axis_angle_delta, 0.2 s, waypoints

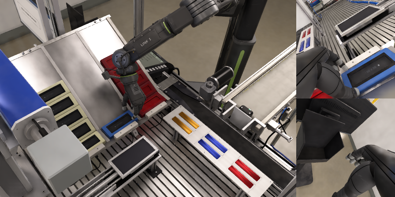R 568 22 254, 0 0 -100, 100 0 0, 81, tips 13 -10 103, 18 89 104, 3 90 105, -11 90 102, -24 88 86. L 407 627 142, 20 16 -97, 71 -71 3, 26, tips 13 -11 105, 13 -64 105, 5 -36 62, -8 -34 55, -18 -33 49. Camera 329 1257 965, 1 -65 -76, -100 -6 4

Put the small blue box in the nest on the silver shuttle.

right position: 0.0 0.0 0.1; rotation: 0.73 -0.66 -0.17 0.1
left position: -0.7 -0.6 -0.4; rotation: 0.41 0.91 -0.03 0.7; gripper: 4.1; thumb: 0.0 0.8 0.0; index: 0.0 -1.2 0.0; middle: 0.0 0.0 0.1; ring: 0.0 0.0 0.0; little: 0.0 0.0 0.1
